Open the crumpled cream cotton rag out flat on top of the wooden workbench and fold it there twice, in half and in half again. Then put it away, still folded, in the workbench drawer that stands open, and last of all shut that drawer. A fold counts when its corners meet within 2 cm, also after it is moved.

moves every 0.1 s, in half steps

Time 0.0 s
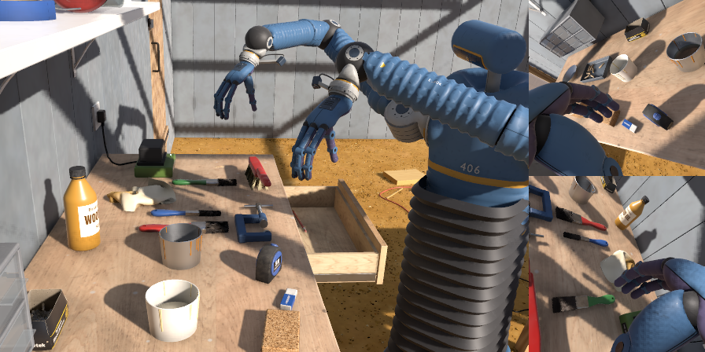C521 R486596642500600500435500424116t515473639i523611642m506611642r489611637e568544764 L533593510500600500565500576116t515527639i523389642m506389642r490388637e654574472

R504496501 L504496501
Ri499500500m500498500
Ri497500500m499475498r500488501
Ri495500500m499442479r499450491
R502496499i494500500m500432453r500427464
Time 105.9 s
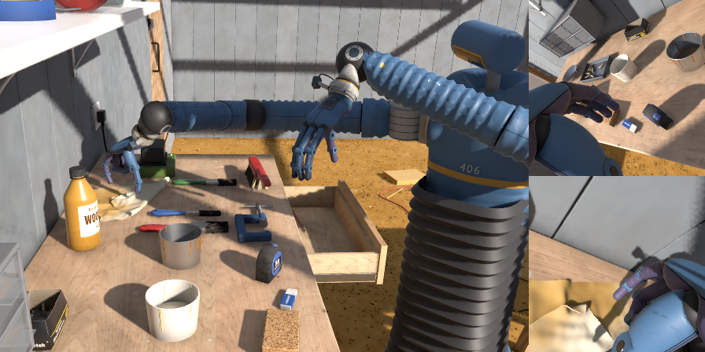C521 R407636587492600503410491543051t515495643i515588642m506534581r491531570e496606679 L533593510500600500565500576116t515527639i523389642m506389642r490388637e654574472

R529464545509482520500i500489501
R525476538507484517500i500489500
R519484525506490511500t500503498i500495500
R512490511t500505499i500495500
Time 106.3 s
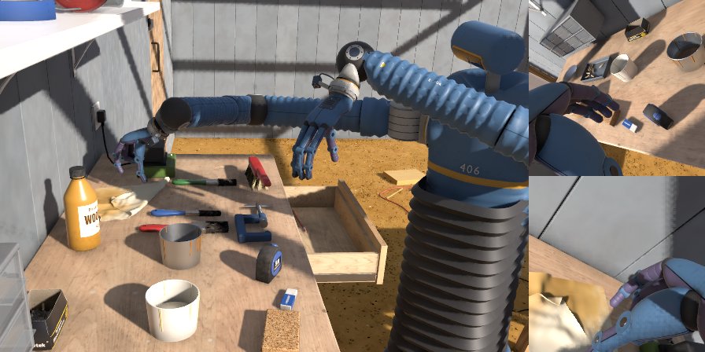C521 R411632594481598507408479534041t515499643i515577642m506534581r491531570e499604692 L533593510500600500565500576116t515527639i523389642m506389642r490388637e654574472

R505494503501498502500t500505500
Rt500507501
Rt500501500i500497499 L504496501
Rt499503501i500495499m500500497r500500497
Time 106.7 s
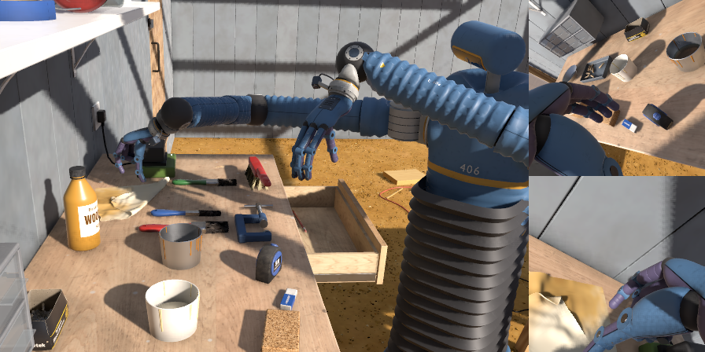C521 R411632594480598507408479533035t516503643i515573642m506534581r491531570e499604693 L533593510500600500565500576116t515527639i523389642m506389642r490388637e654574472

R503494501t499502500i500501500m501500500r500500501
R501494504t499504500r500500501
Rt500504500m500500501
Rt500501500i500499500
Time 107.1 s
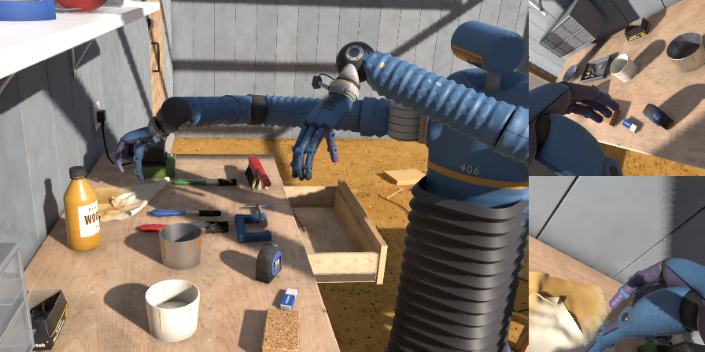C521 R411632594480598507408479533033t516506644i515574642m507535580r491531571e499604693 L533593510500600500565500576116t515527639i523389642m506389642r490388637e654574471

Rt499503500i500495499m500499498r500500497 L503496501
Rt499500500i500499500m500499501r501500500
Rt499502500i500502500m500499501r500500501
R501496497499498498500t499503500i500498500
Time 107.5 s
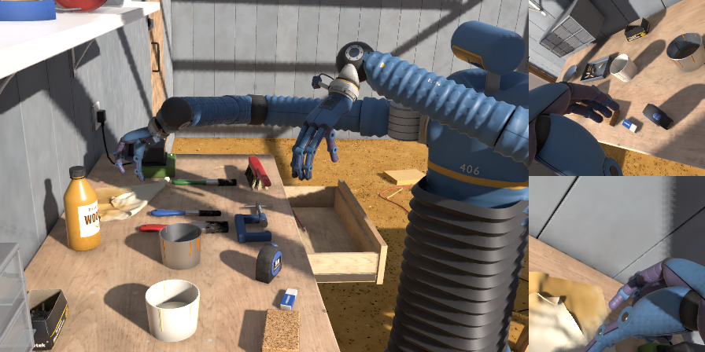C521 R411632594480598507408479533032t515507644i515573642m506535580r492531571e499604693 L533593510500600500565500576116t515527639i523389642m506389642r490388637e654574472

R499500490499492496500t499505500i500495500
R494506481499482492500t499505500i500495500
R491512471498474488500t499505500i500496500
R489514466497470484500t499505500i500496500r500500499
